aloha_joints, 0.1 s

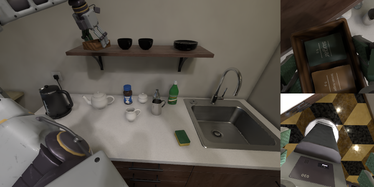R joints 146 17 -88 77 -38 115 -106, 353 8 675, 0 0 -100, 0 -100 0, 112. L joints 37 130 -25 87 119 -83 7, 372 730 541, 37 19 -91, 45 -89 0, 84. Torso joints 462. Camera 84 71 660, 56 63 -54, 75 -67 0
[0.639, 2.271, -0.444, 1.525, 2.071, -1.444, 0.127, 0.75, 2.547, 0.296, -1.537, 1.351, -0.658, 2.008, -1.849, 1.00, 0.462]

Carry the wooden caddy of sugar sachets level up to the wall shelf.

[0.558, 2.245, -0.405, 1.405, 2.055, -1.448, 0.111, 0.67, 2.547, 0.295, -1.537, 1.348, -0.657, 2.010, -1.849, 1.00, 0.462]
